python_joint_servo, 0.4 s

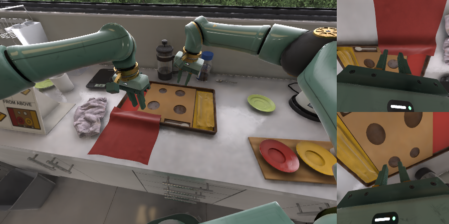R joints 110 29 -102 69 -106 90 -133, 639 -185 123, 14 11 -98, 55 82 18, 28. L joints 106 15 -92 83 134 -107 62, 516 24 132, -5 -7 -100, 63 77 -9, 28. Torso joints 273. Base. Head -12 48. Camera 170 -16 457, 65 -14 -74, -21 -98 0
right.servo_j([1.917, 0.506, -1.788, 1.209, -1.848, 1.565, -2.326])
right.gripper.move(0.028)
left.servo_j([1.854, 0.259, -1.601, 1.443, 2.338, -1.865, 1.091])
left.gripper.move(0.028)
torso.move(0.273)
base.move(0.000, 0.000, 0.000)
head.move(-0.210, 0.838)

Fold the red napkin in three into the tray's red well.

right.servo_j([1.917, 0.509, -1.788, 1.211, -1.848, 1.564, -2.326])
left.servo_j([1.854, 0.256, -1.601, 1.442, 2.339, -1.865, 1.092])
base.move(0.030, 0.079, 0.004)
head.move(-0.207, 0.838)
